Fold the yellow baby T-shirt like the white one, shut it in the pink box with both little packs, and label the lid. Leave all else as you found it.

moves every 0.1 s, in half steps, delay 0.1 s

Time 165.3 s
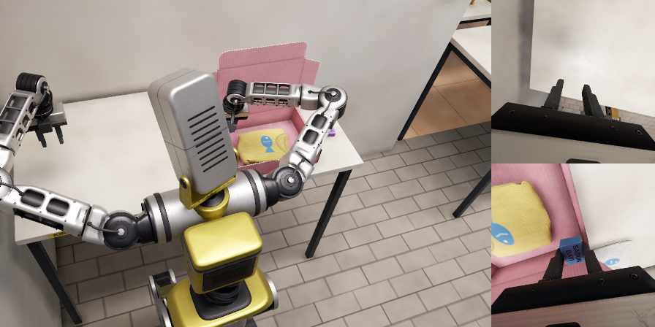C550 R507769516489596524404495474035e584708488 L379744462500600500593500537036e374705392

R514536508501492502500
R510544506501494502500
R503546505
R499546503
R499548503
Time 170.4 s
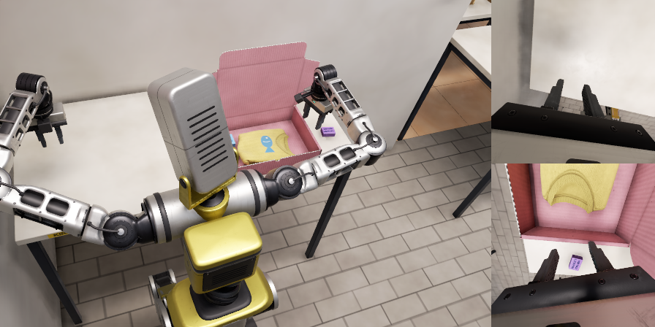C550 R586768528500600500442500581057e612726462 L379744462500600500593500537036e374705392

R557510528502534499500
R552512528502532499500
R544516526500528500500
R535518521500524500500e493488511 Le500502500
R529522518502522499500
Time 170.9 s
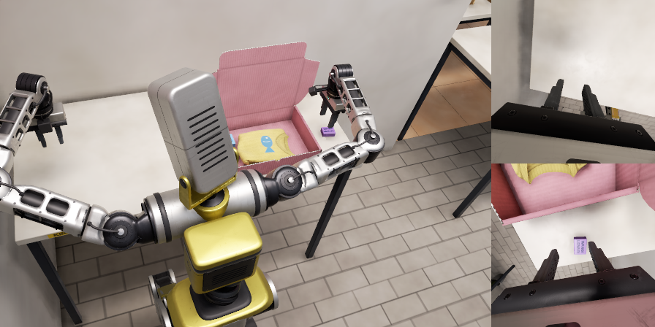C550 R600771535500600499468500595057e611725465 L379744462500600500593500537036e374705392

R521524516502520499500
R516534512499516498500
R514538513500512500500
R510538510500508500500
R506536506500506500500
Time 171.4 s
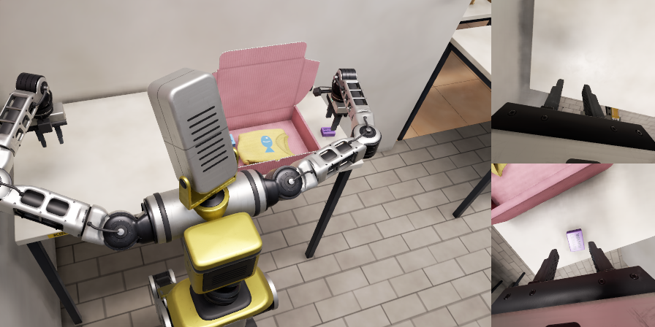C550 R606779539500600499485501599057e609724467 L379744462500600500593500537036e374705392

R502536503
R501534502
R501532502
R500530500
R502524499
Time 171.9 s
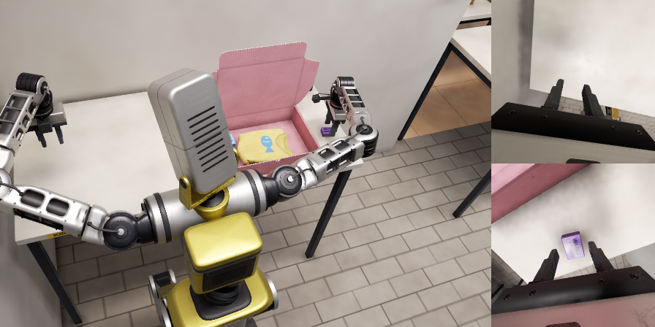C550 R607788540500600499488501599057e608725469 L379744462500600500593500537036e374705392

R502516499
R500508500
hold
hold
R500500500500500500472
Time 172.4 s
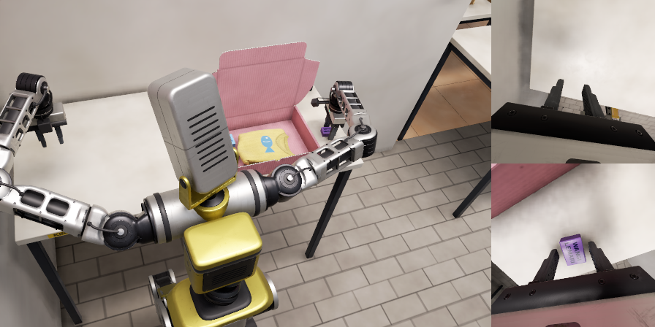C550 R607792540500600499487501599057e608726469 L379744462500600500593500537036e374705392

hold
hold
hold
hold
R500500500500500500493
R500500500500500500504
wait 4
R500488500500498500500
R498476501
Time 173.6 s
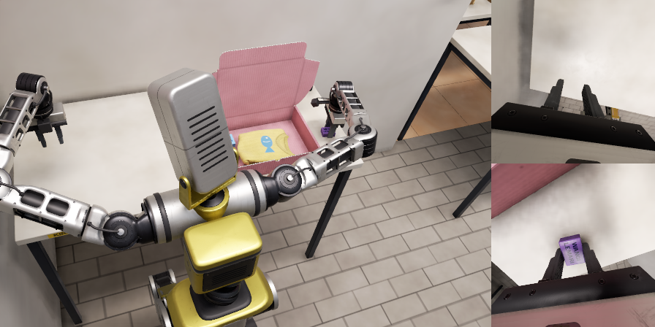C550 R607792540500600499487501599035e608726469 L379744462500600500593500537036e374705392

R497464499500496500500
R497458499500492500500
R496456498500490500500
R497460495500490500500
R493462492500488500500
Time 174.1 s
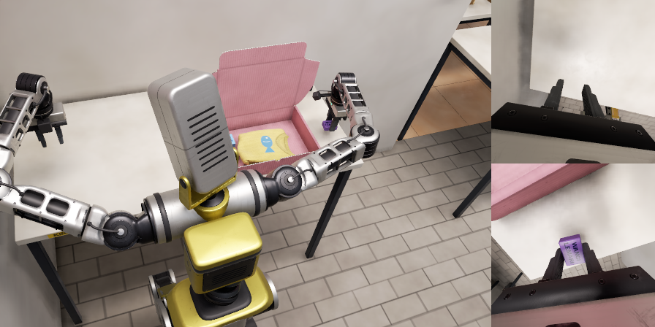C550 R606782540500600500481500598035e608725468 L379744462500600500593500537036e374705392

R491462492500486500500
R483462487500482500500
R474464483500480500500
R469470478499478498500
R466474476500476500500
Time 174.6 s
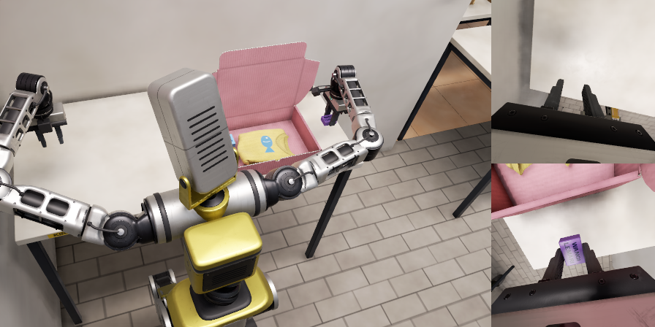C550 R602772536500600500466500594035e610725465 L379744462500600500593500537036e374705392

R459482473498474501500
R453490469498474501500
R441494465500470500500
R432494458501468502500
R429494455501466502500
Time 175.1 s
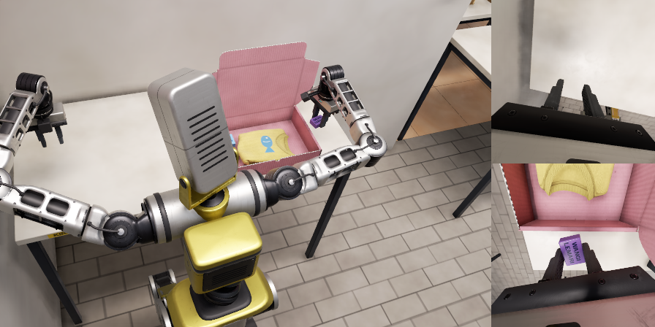C550 R589768528501600501443500582035e612727462 L379744462500600500593500537036e374705392

R426496455501466502500
R426498455499468503500
R426498455500468504500
R427500456500468504500
R427502456502468503500
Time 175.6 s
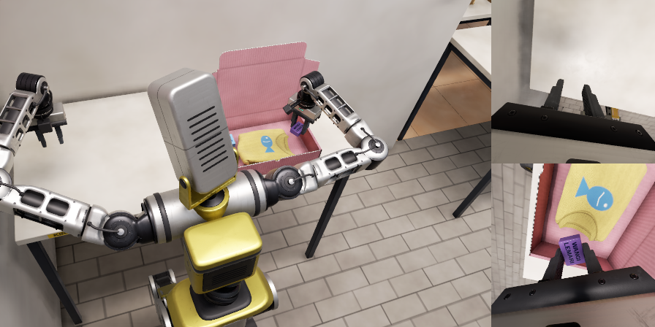C550 R569767516498600502421498561035e613728460 L379744462500600500593500537036e374705392

R427500456502468503500
R425498457500468504500
R424500458500466504500
R421502457500466504500e483474523
R424504458501466506500
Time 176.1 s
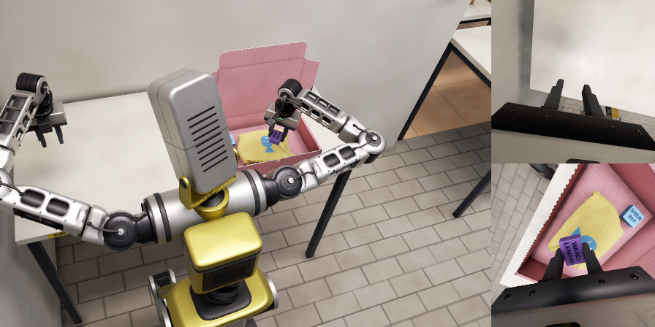C550 R548768504495600502406495533035e611726464 L379744462500600500593500537036e374705392

R428504462501466506500
R437508466498466505500
R445508471500468504500
R450512473501468506500
R453518474498468505500
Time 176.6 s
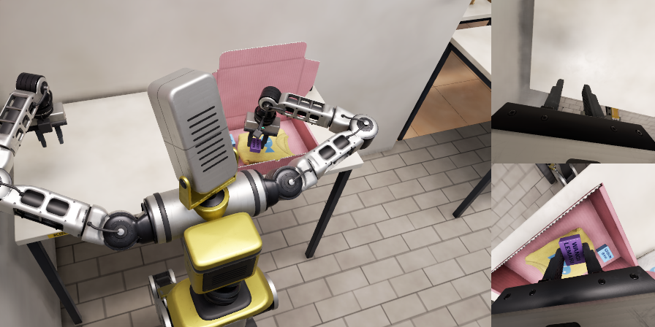C550 R531769495490600501401490503035e605719471 L379744462500600500593500537036e374705392

R459522477498470505500
R465526479500472504500
R472526484499476503500
R481526490498480501500
R488526495500486500500e488496511
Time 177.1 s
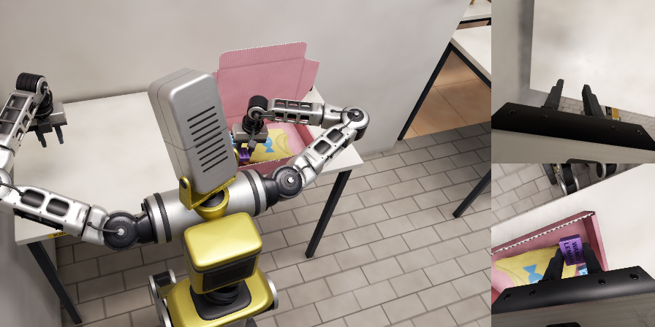C550 R521776489487599497403487477035e600717478 L379744462500600500593500537036e374705392

R494526497501490502500e494500506
R495526498501490502500e494502506
R496528498500492500500
R497526499
R498524501500498500500
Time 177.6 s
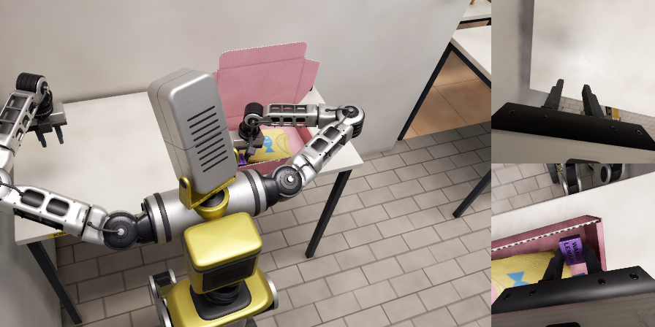C550 R519783489487599496406487468035e597717480 L379744462500600500593500537036e374705392

R498522501
R498520501
R500520500
R500520500
R500514500
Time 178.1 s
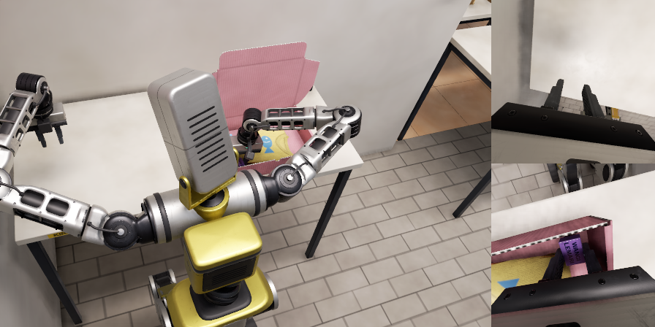C550 R519789489487599496406486468035e596719482 L379744462500600500593500537036e374705392

R502510499
hold
hold
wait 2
R500502500500500500515
R500502500500500500507
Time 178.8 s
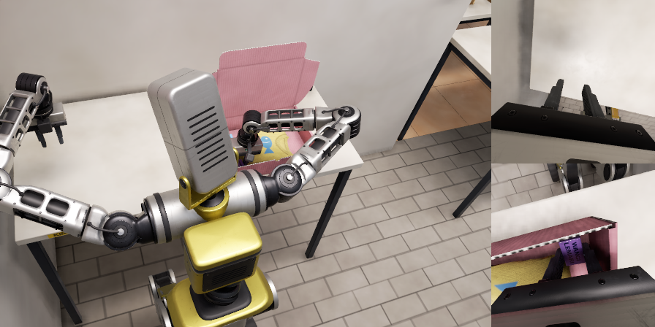C550 R519791489487599496406487468035e596720482 L379744462500600500593500537036e374705392

hold
hold
R500496500
R501482502
R502468503499500498500
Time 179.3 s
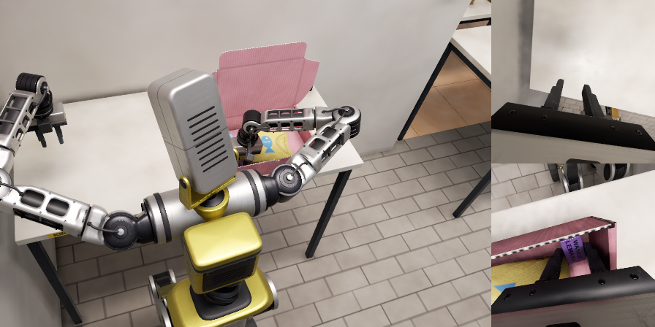C550 R519790489487599496406487468042e596719482 L379744462500600500593500537036e374705392

R504460502501500497500
R510460506502500495504
R516466512503500494500
R525474525502500492517
R539480540502500492500
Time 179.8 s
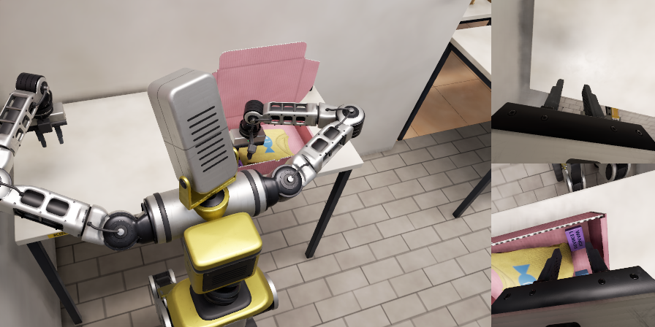C550 R522780491491600498406491468060e597717480 L379744462500600500593500537036e374705392

R537486537502500492500
R520494519
hold
hold
hold
R515500522501500497513e502494496
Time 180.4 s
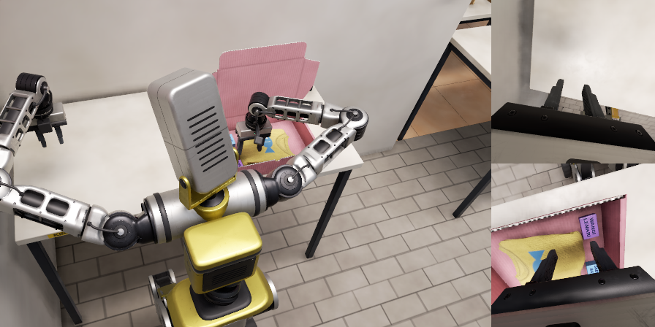C550 R528778497496600499405496468063e599717478 L379744462500600500593500537036e374705392

R529500543502500495523
R532506553502500495500
R528514549502500495500
R519518538502500496500
R510518522
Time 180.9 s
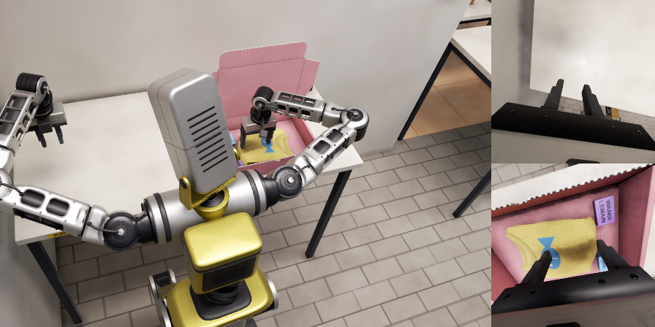C550 R534779507500600499405499468086e600718478 L379744462500600500593500537036e374705392

R503520510
R501522506500500500505
R501520502
R500516500500500500497
R499516498
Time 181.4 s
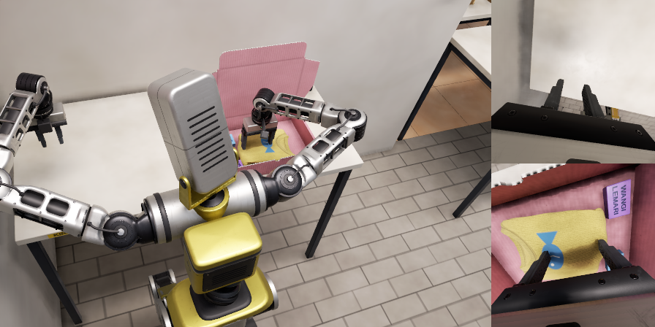C550 R535785510500600500405500467091e599719479 L379744462500600500593500537036e374705392

R498516501
R500516500
R500514500
R500510500
R500508500
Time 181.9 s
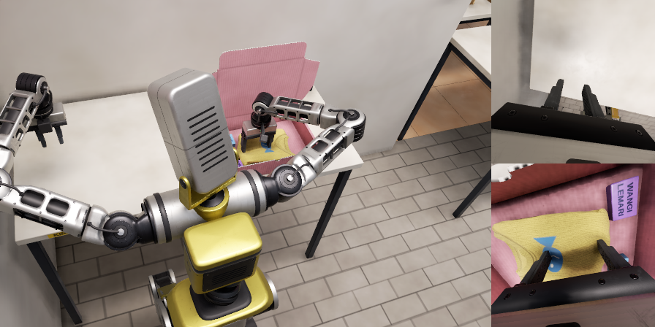C550 R535789510500600500405500467088e599720479 L379744462500600500593500537036e374705392

hold
hold
hold
hold
R499490498500502500497 L507496501499492498500
R499474498500502500495 L516494500496484498500
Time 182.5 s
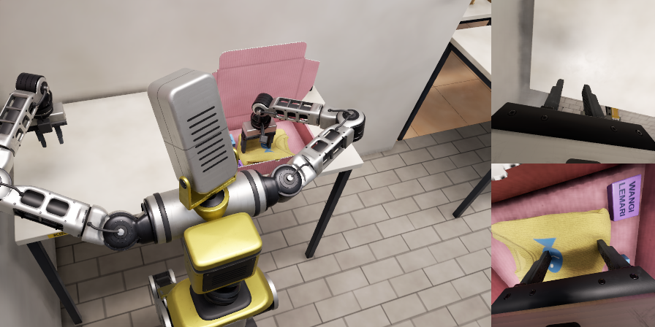C550 R535789510501600500405501468088e599720479 L379744462500600500593500538036e374705392

R499456498500506500500 L523492501494478497500
R500444500500510500496e505482493 L529490502491472496503
R502438499500514500500e504478491 L530488504490470494500
R501438497500518500494 L531490503490470494495
R501442493496522500500 L529490502492472493500
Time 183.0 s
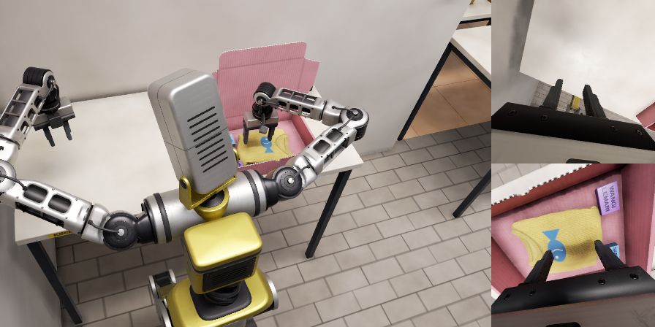C550 R535776510501600500403501476073e600717478 L386741463505600493581500559037e375702396

R501446490493526499495 L525492504494476494500
R501456490492530498500 L523494503494478494500e505488509
R500462491490532499495 L522494502494482494500
R501464490489532501500 L517494502497484495500
R503466489489530501495 L515494503498484497503
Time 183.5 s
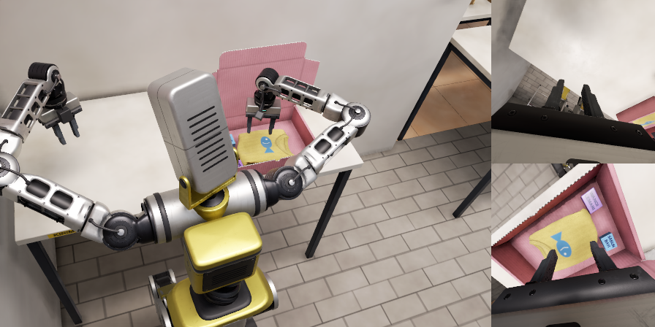C550 R535763507500600493400500503063e599713477 L392739463512599489567500574034e377700399

R501468490489530501500 L517494502497482495500
R500468491489530501496 L517494502495482496495
R500468491489530501500 L520494503495482496500
R499470489489530501496 L522492502497480495500
R499470489490530503500 L522492502498478492500
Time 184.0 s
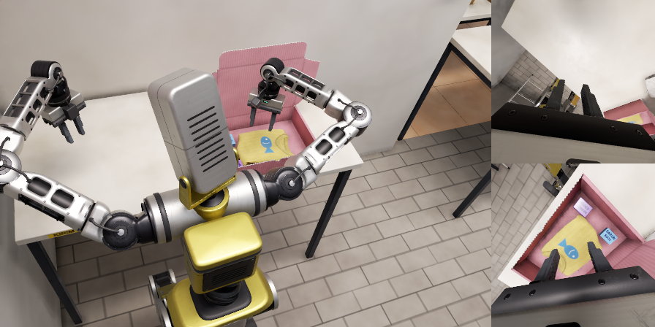C550 R536754504495599484405500531050e599711476 L397737464518598488554500584032e378699400

R500470491491530505495 L522492502496478493500
R501470493490530506500 L522494502496480493500
R501472493490530506497 L522494502497480495500
R498472492490530506500 L520494503499478494503
R497472490490530506496 L521492504498478492500e503492494
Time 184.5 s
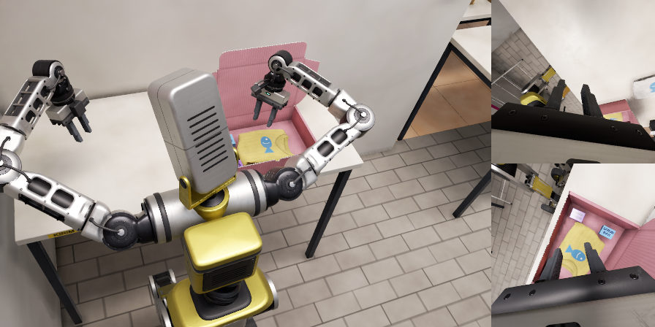C550 R535746502485596478417500556042e601711475 L403736464526596490536500593033e378699400

R497472490491530508500 L523492503498478492494
R498472492491530508497e509498488 L524494502498478492500
R497474495492530507500e511498487 L524492502500476491500
R496474498493530508496e511502487 L524492502500472491500
R496474498494530510500 L524492502499470489500
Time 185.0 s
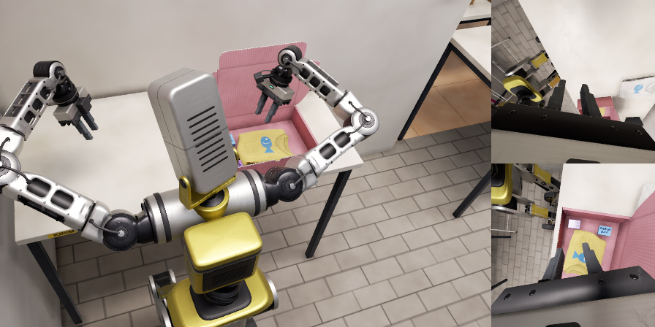C550 R535739500472593476436501577031e603711472 L409733465535594495514500599029e378697399

R499476498494530510500 L525492504499470489500
R496478498493526508500 L528492505500470488503
R497480499493524508496 L529492507502470487497
R496480500496522509500 L527490508502470487500
R497482499498520508500 L526490506503472489500
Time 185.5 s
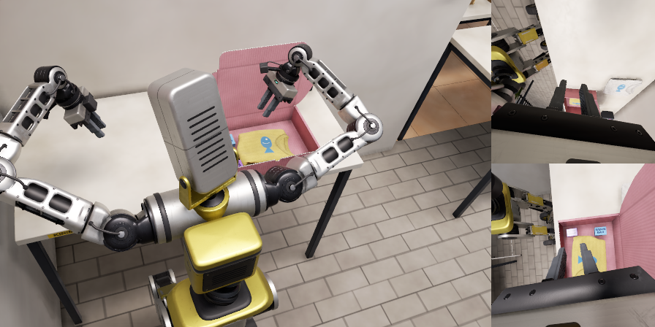C550 R534732500459589480458501591027e606714469 L417731466544589506486500599026e377698395

R497488499498516505500 L521492504502476492500
R497492499498510504500 L514494501502484495500
L508496502501492497500
R501498502500502500503
hold
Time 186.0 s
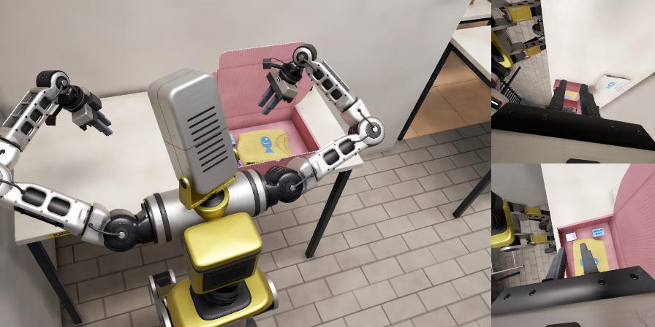C550 R533730500453587483467501595027e608715467 L421730467547587515470500596026e376699391

R500500500
R500502500500500500496
hold
hold
hold
R500496500 L500498500e501492497
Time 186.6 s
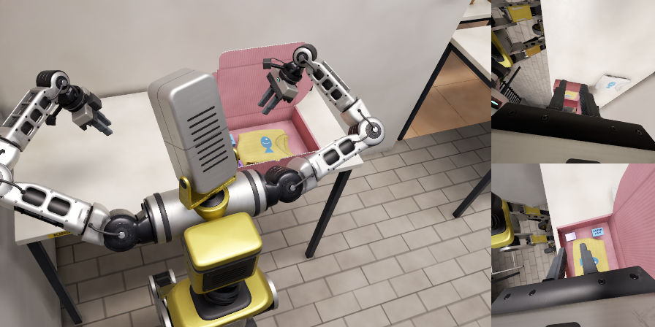C550 R533730500453587484468501595026e608715467 L421730467547587515471500596026e376699391

R500486500e502484499 L500486500e501482497
R500470500e502470499 L500470500e501470497
R499458498e500460500 L499458498e502460499
R500448500e498454501 L500448500e503454501
R500452500e498456501 L500452500e501456502
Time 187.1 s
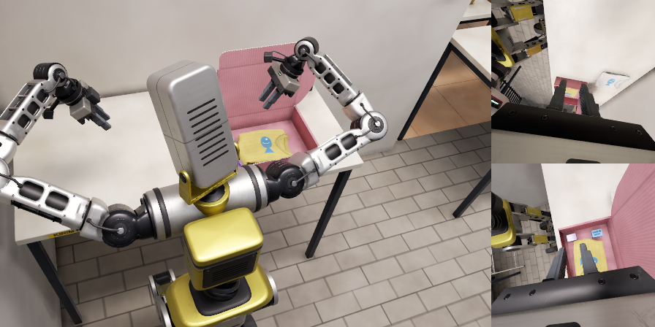C550 R533723500453587483468501595026e608709467 L421722467547587515470500596026e377693391

R500456500e500458500 L500456500e500458500
R500460500e500460500 L500460500e500460500
R500460500e500462500 L500462500e500462500
R500462500e500462500 L500462500e500462500
R500462500e502462499 L500462500e499462498
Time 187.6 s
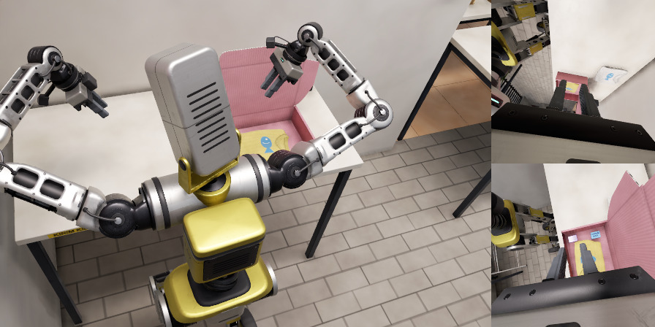C550 R533711500453587484468501595026e607698467 L421711467547587515471500596026e377681391

R500462500e502460499 L500462500e499460498
R500466500e502462499 L500466500e499460498
R500476500e503470498 L500476500e498468497
R500490500e503488498
Re500496500 L500498500
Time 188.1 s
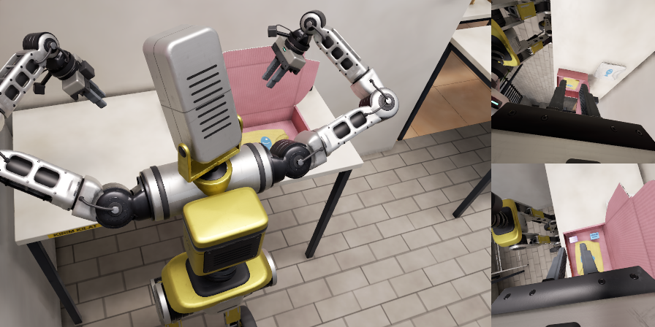C550 R533702500453587484468501595026e608688467 L421702467547587515471500596026e377671391

hold
hold
hold
hold
B500500496
B500500491
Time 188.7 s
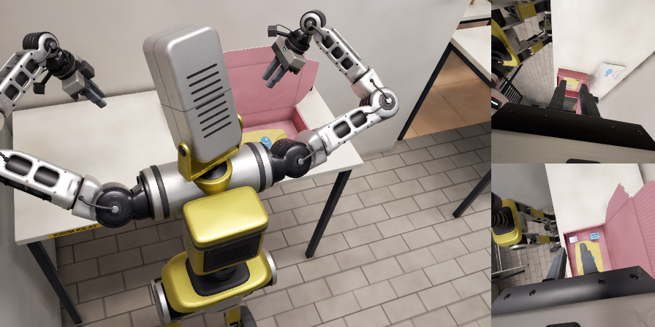C550 R533702500453587484468501595026e608688467 L421702467547587515471500596026e376671391

B500500484
B500500478
B500500471
R502500499 L501500502 B500500465
B500500459
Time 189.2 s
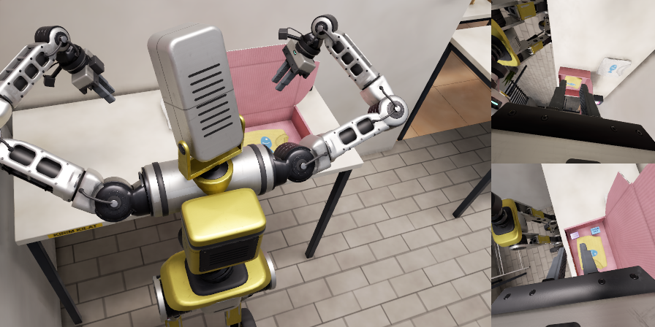C550 R542702497452587487476501597026e612688460 L427702473548587511478500598026e377671399

B500500454
B500500449
B500500444
B500500439
L502500499 B500500435
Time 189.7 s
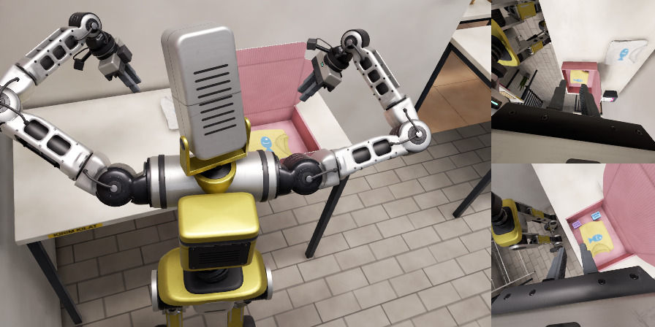C550 R560702487451587497494501600026e622688438 L443702486550587501497500600026e380671422

R502500499 B500500431
B500500427
B500500423
B500500421
B500500419
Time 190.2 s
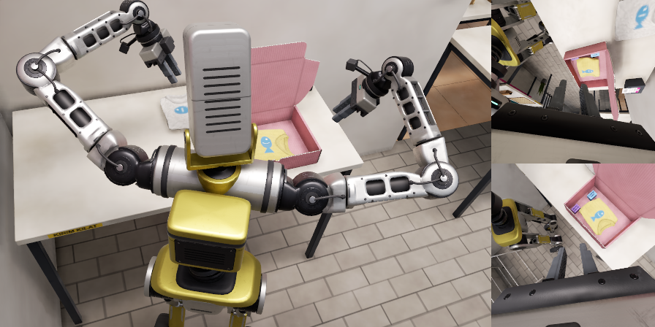C550 R584702467451587510521501598026e630688404 L470702498548587488524500597026e391671452

B500500417
B500500415
B500500415
B500500414
B500500414
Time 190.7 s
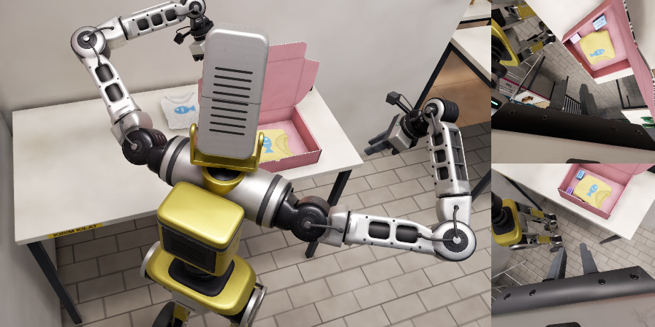C550 R602702437457587525551501586026e627688364 L504702502542587474553500585026e415671483

B500500415
B500500416
B500500417
B500500419
B500500422
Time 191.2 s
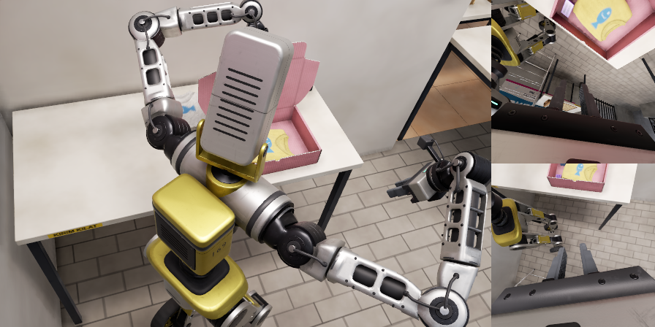C550 R611702403467587537575501566026e611688325 L538702495531587462577500564026e447671505

B500500425
B500500428
B500500432
B500500436
B500500440
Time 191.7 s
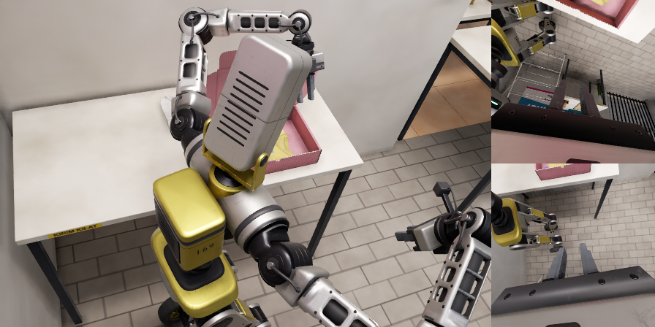C550 R609702373478587545590501543026e588688297 L564702481520587455591500541026e480671516

B500500445
B500500450
R501500502 B500500455
B500500461
B500500467
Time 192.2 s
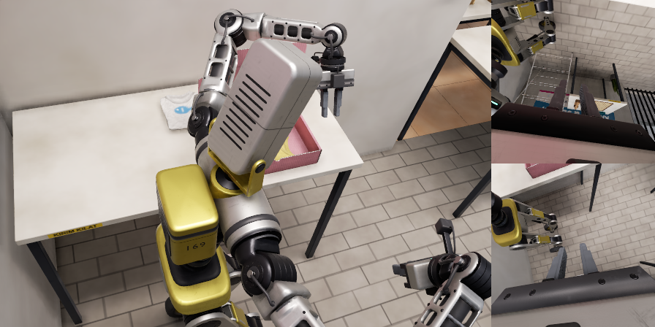C550 R603702353487587548597501525026e567688282 L579702467511587452597500522026e505671517

B500500474
B500500480
L499500503 B500500486
R501500502 B500500492
B502500497
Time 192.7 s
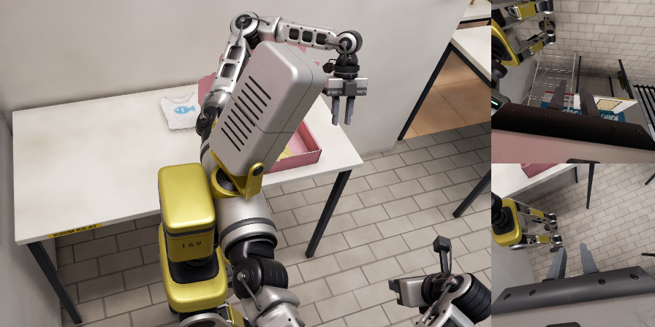C550 R599702344491587549598501517026e556688276 L585702461507587451599500514026e516671516

B509500500
B520500500
B532500500
B543500499
R503500501 B551500499
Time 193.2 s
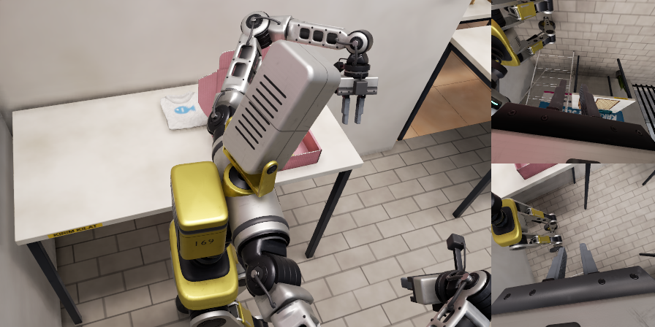C550 R609702347491587549599500517026e563688278 L594702463507587451599500514026e524671518

B558500500
B563500500
B566500499
B566500499
B565500500
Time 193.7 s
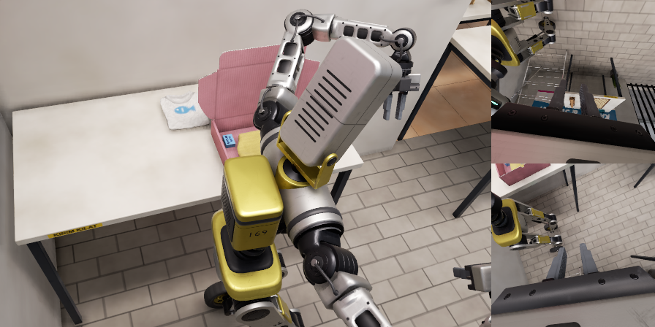C550 R641702354491587549599501517026e593688285 L627702471507587451599500514026e555671526

B562500500
B557500500
B550500499
B542500499
B532500500
